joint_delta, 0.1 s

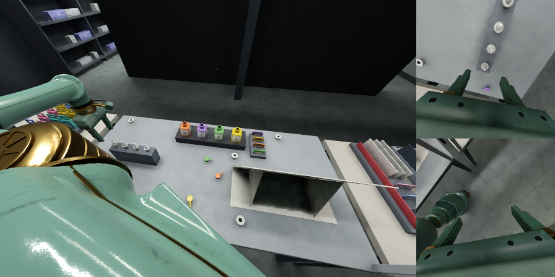R joints 109 13 67 106 23 131 8, 199 -583 439, 0 0 -100, 0 -100 0, 110. L joints 103 123 -107 96 114 -98 -51, 144 666 193, 0 -1 -100, -81 -58 1, 66. Torso joints 401. Base. Head 39 49. Camera 105 50 635, 51 42 -75, 63 -77 0

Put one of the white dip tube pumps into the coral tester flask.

L502500494499493507498500 B500500500 E500500
